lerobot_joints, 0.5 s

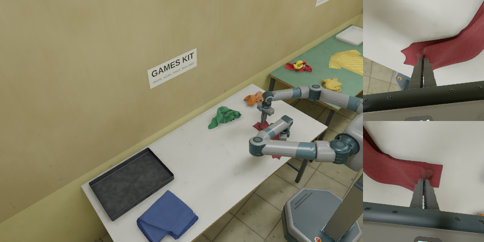R joints 80 1 -86 60 80 -88 -33, 699 56 64, 0 0 -100, 100 3 0, 5. L joints 81 42 -96 130 77 -85 126, 452 169 65, 0 0 -100, 61 -79 0, 4. Torso joints 699. Base. Camera -200 1450 1625, 60 -40 -70, -60 -80 -6
{"right_j1.pos": 80.2, "right_j2.pos": 1.2, "right_j3.pos": -86.5, "right_j4.pos": 60.2, "right_j5.pos": 79.8, "right_j6.pos": -88.1, "right_j7.pos": -32.8, "right_grip.pos": 4, "left_j1.pos": 81.3, "left_j2.pos": 41.9, "left_j3.pos": -95.7, "left_j4.pos": 129.7, "left_j5.pos": 77.3, "left_j6.pos": -85.4, "left_j7.pos": 126.4, "left_grip.pos": 3, "t1.pos": 699.2, "forward.pos": 0.0, "left.pos": 0.0, "turn_left.pos": 0.0}

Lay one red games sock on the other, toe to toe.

{"right_j1.pos": 77.5, "right_j2.pos": -1.3, "right_j3.pos": -87.3, "right_j4.pos": 55.1, "right_j5.pos": 77.7, "right_j6.pos": -85.1, "right_j7.pos": -35.0, "right_grip.pos": 16, "left_j1.pos": 77.4, "left_j2.pos": 43.0, "left_j3.pos": -97.6, "left_j4.pos": 127.4, "left_j5.pos": 72.3, "left_j6.pos": -83.0, "left_j7.pos": 123.9, "left_grip.pos": 4, "t1.pos": 699.2, "forward.pos": 0.0, "left.pos": 0.0, "turn_left.pos": 0.0}
